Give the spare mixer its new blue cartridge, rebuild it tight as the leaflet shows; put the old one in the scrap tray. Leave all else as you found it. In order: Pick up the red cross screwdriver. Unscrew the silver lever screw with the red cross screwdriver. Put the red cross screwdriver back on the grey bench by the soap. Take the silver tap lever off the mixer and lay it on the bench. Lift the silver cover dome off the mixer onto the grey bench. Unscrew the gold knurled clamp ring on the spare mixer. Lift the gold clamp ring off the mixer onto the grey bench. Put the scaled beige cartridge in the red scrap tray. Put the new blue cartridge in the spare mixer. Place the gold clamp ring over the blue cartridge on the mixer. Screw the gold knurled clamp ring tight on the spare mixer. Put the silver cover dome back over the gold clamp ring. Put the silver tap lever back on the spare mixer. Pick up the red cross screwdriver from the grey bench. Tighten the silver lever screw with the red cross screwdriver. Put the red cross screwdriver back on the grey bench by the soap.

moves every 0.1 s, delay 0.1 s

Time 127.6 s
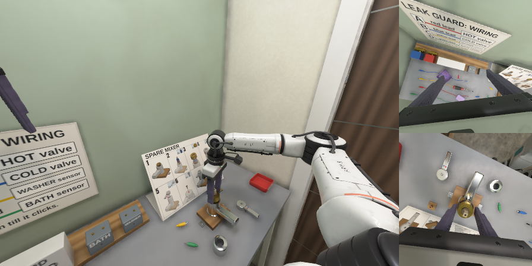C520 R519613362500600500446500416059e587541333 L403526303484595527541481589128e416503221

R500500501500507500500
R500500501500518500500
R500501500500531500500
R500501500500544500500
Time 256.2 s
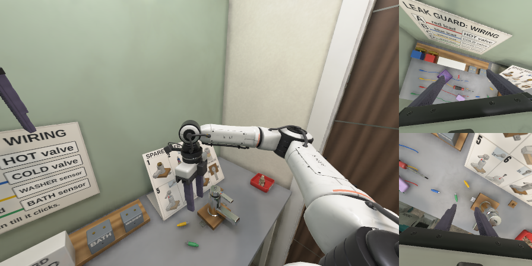C520 R497600340506600498543499590056e570539340 L403526303484595527541482589128e416502221

R465512467499483498500e456496506
R464511467499483498500
R464510467499483497500
R465511468499483497500
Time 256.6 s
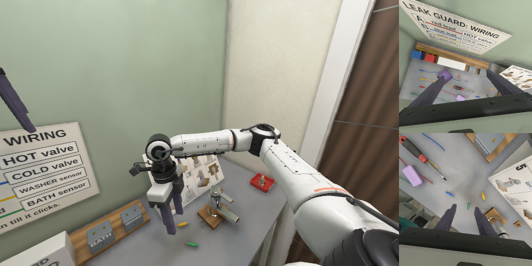C520 R479606324513599499514499599056e544539343 L403526303484595527541482589128e416502221

R466511468499483498500
R466511468500483498500
R465511468500483498500
R466511468500483498500
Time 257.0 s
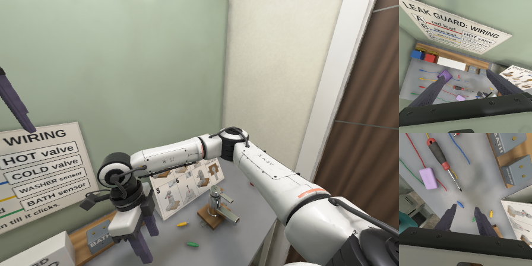C520 R464611309517598502488500599056e521541338 L403526303484595527541482589128e416502221

R466510468501483498500
R465509468501483498500e453501473
R465509468501482498500
R465509469501482498500
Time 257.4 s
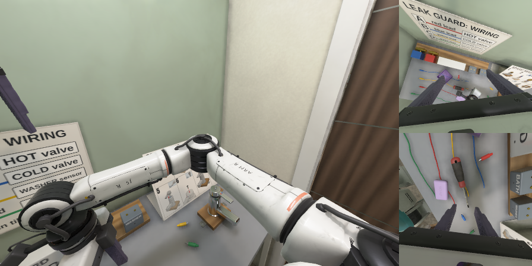C520 R449615294520598509461500592056e500542326 L403526303484595527541482589128e416503221

R466510470501483498500
R468509471501484498500
R471508474501486499500
R477506480501489500500
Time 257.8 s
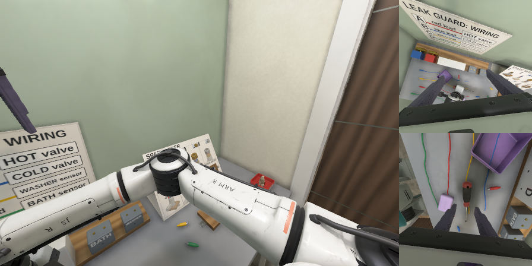C520 R435619281522596515440501580056e485545309 L403526303484595527541482589128e416503221

R484504487501493500500
R491502493501496500500
hold
hold
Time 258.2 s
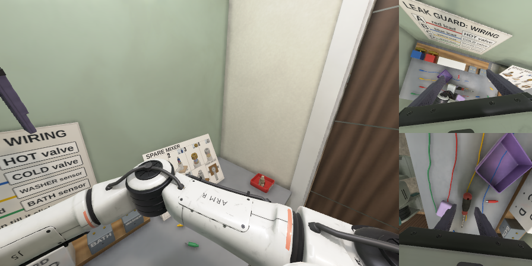C520 R430620277521596518434500575056e481546302 L403526303484595527541481589128e416503221

R500500501500500501500
hold
hold
R500504501
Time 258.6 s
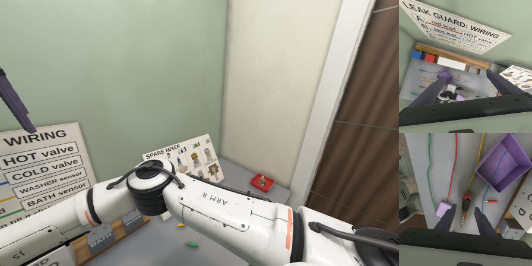C520 R430620277520596518434500575056e481546303 L403526303484595527541481589128e416503221

R500509501
R501516502
R502522503
R503525505
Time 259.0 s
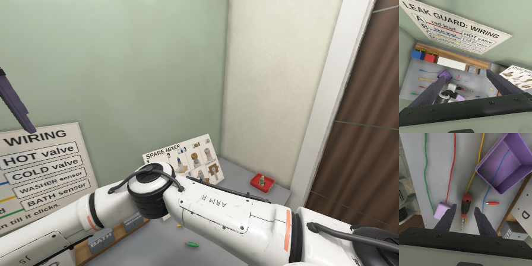C520 R431626278520596518434500575056e481548303 L403526303484595527541481589128e416503221

R503525505
R503520503
R502513502
R501508502
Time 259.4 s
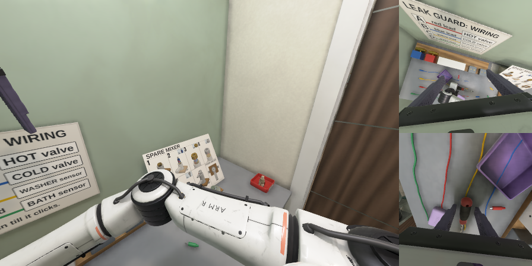C520 R432636280520596518434500575056e482554304 L403526303484595527541481589128e416503221

R501505501
hold
hold
R500501499500501500460
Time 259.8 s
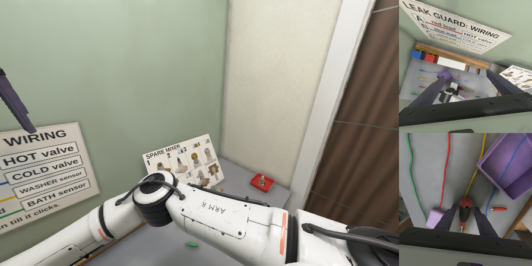C520 R432637280520596518434500575056e482554304 L403526303484595527541481589128e416503221

R500501499500501500460
R500501499500500500460
hold
R500501500500500500460
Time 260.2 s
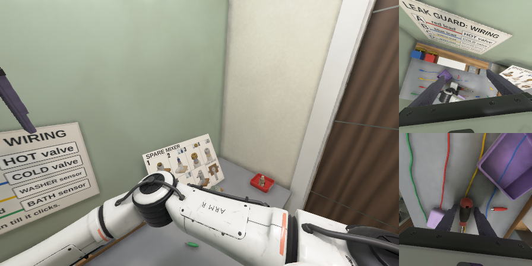C520 R432637280521596518435500576042e482554304 L403526303484595527541481589128e415503221

R500501501500500500467
hold
R500500500
R500500499
R500496499
R500491499
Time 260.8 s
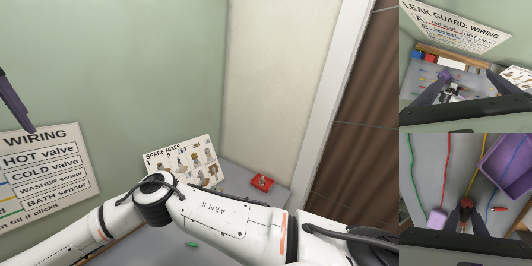C520 R432637280520596518435500576033e482554304 L403526303484595527541481589128e416503221

R501483500
R502475502
R505467507499500500500
R508462512499500501500
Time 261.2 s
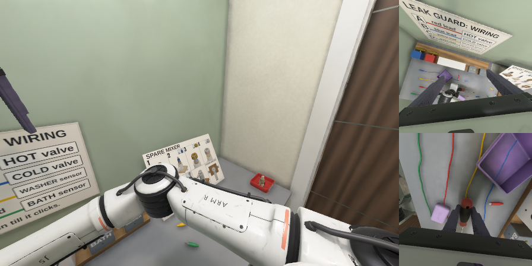C520 R433628280520596518434500575033e483550305 L403526303484595527541481589128e416503221

R513460517498500502500
R517460520497500502500
R520462523497500503500
R521465525496500504500
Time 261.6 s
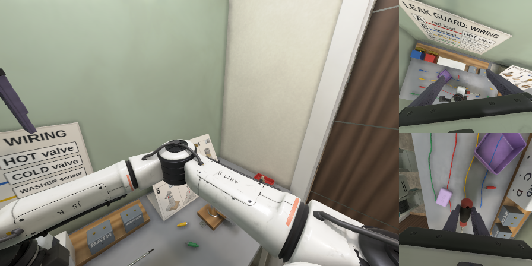C520 R439610288516598514434499575033e491540316 L403526303484595527541481589128e416503221

R523472529494500506500
R524480532491500508500
R526489536489499511500
R528494538489499512500
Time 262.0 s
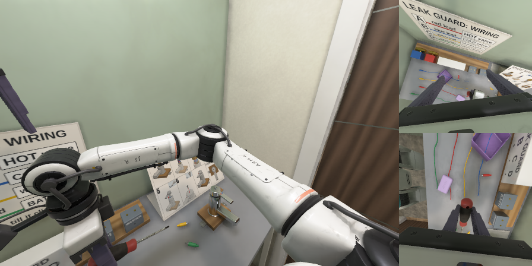C520 R449599302503600503434500575033e510536332 L403526303484595527541481589128e416503221

R530496538488500513500
R531495538487500513500
R531495538488499513500
R529496537488499513500
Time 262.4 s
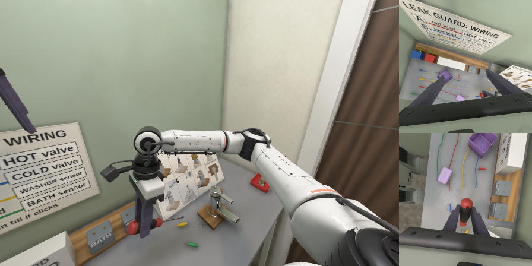C520 R462597319482597484433500574033e543542343 L403526303484595527541481589128e415503221

R526499534489500511500
R522504530491500509500
R517512522494500507500
R513520515497500504500
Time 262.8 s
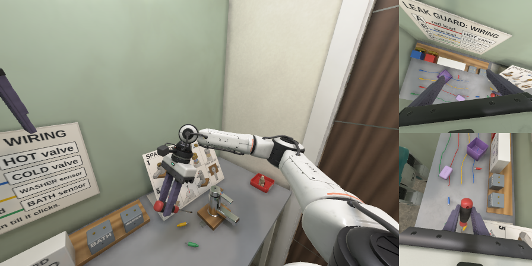C520 R473598333466589469433500574033e567548341 L403526303484595527541481589128e415503221

R509522510
R508520507
R507515505
R507509505
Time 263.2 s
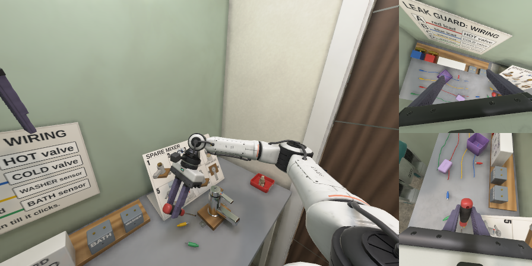C520 R478607337464588468433500574033e574552339 L403526303484595527541481589128e416503221

R505505504
R503502502
hold
hold
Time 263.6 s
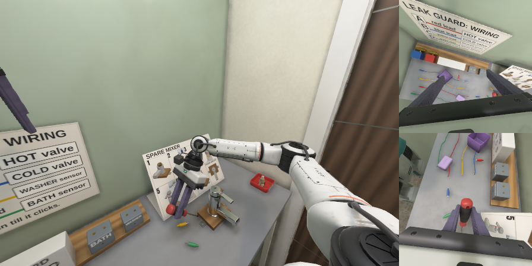C520 R479609339465588468433500574033e575552339 L403526303484595527541481589128e416503221

R500499500
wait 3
R500499501
R501499502
R503498503500500499500
R505497504502500497500
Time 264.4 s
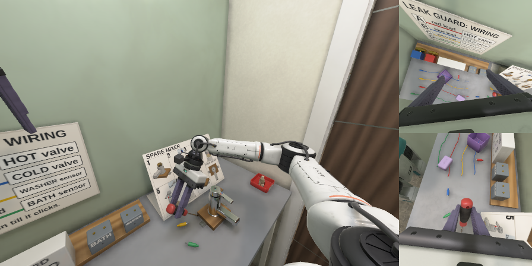C520 R479608339465588468433500574033e575552339 L403526303484595527541481589128e416503221

R507495506506500494500
R511493510510500490500
R514492513513500486500e489487505
R515491512514500485500
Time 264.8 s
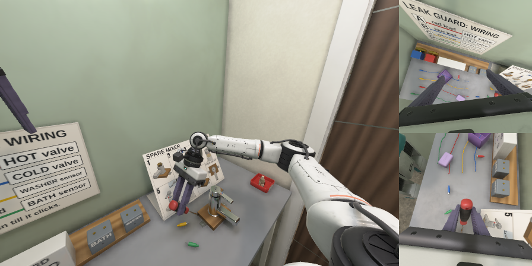C520 R483606342473593476433500574032e573548340 L403526303484595527541481589128e416503221

R516490514514500485500
R517491515514500484500
R518492517515500483500
R518493516514500483500
